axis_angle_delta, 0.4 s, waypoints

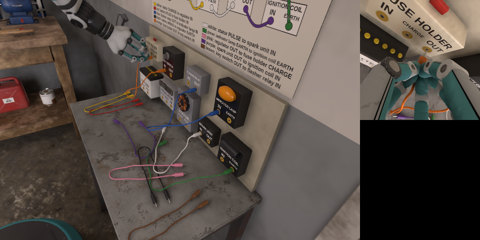R 732 -19 227, 71 -34 -61, -49 -87 -8, 6, tips 0 -11 146, 8 -3 144, 8 9 146, -4 10 145, -10 -5 146. Base. Camera 216 -711 553, 59 55 -59, 71 -70 5

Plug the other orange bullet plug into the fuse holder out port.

position: 0.3 -0.1 0.0; gripper: 0.0; thumb: 0.0 0.8 -0.4; index: -0.8 0.3 -0.5; middle: -0.8 -1.0 -0.7; ring: 0.4 -1.0 -0.6; little: 1.0 0.6 -0.6
